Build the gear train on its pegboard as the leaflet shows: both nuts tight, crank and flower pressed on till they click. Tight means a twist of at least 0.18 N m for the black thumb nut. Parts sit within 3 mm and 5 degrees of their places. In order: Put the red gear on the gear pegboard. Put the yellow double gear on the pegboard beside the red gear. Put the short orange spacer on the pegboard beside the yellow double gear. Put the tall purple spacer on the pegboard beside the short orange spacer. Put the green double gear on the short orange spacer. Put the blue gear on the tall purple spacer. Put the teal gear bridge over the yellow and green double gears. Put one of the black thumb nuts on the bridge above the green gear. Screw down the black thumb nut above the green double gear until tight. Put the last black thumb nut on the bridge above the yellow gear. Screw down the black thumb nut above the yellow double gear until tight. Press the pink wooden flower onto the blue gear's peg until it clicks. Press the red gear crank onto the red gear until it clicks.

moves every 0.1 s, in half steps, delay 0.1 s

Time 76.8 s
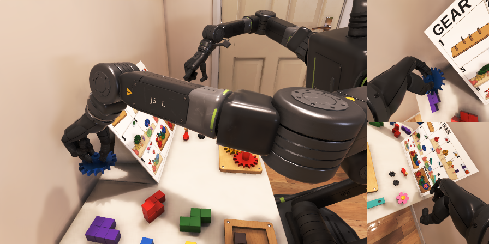C530 R508582474500600499418499443029t516517607i516577608m506544574r490540566l479539560e594529532 L444575350500600500597500477015t516468624i524437625m506438625r491459557l479460553e537537306

L594470530
L603500532
L607514534502502499500m499511496r500499499e533498455
L606522533500504497500e530498463
L606520535500504497500e526500469
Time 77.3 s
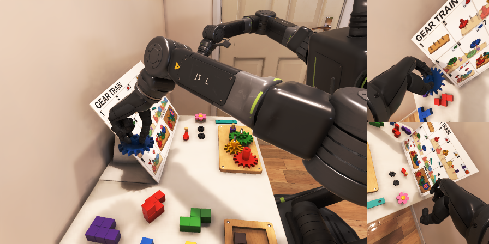C530 R508582474500600499418499443029t516517607i516577608m506544574r490540566l479539560e594528532 L469571358499600500597501475015t515468624i524438625m506438625r490458556l478459551e545533294

L604522534500504497500t502479493i498512496m500510496r500499500e521504475
L602520534502504499500e518504481
L600522535t501481493i498511496m500509496e511504488
L599524541499504498500e500504500
L594520556t501482493e484498515
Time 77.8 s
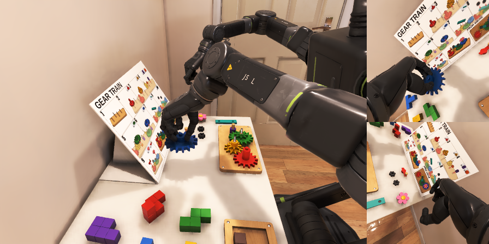C530 R508582474500600499418499443029t516517607i516577608m506544574r490540566l479539560e594529532 L496577368499600500596501472015t515468624i524438625m506438625r490457556l478459551e551533287

L586516569502504499500i498510497e471492534
L578514578t502480493i498511497
L568512581499504498500t502478492i498512496m500510495
L563514588499504498500
L558516592e444494599
